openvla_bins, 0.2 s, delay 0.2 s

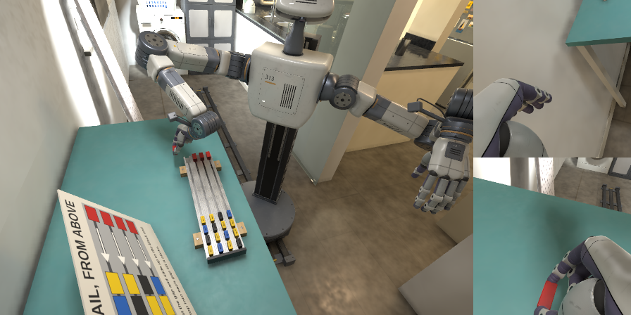R -237 -38 903, -52 71 47, -25 -65 72, 17, tips 15 25 124, 15 68 125, 7 45 62, -10 43 55, -22 42 51. L 464 80 599, -7 75 66, 43 -57 70, 96, tips 15 12 123, 21 -106 124, 4 -106 125, -13 -107 122, -28 -104 102. Base. Camera 663, 7 -75 -66

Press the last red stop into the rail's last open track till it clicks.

133 134 134 128 128 128 5 128 128 128 128 128 128 128 128 128 128 128 128 128 128 128 128 128 128 128 128 128 255 128 128 128 128 128 128 128 128 128 128 128 128 128 128 128 128 128 128
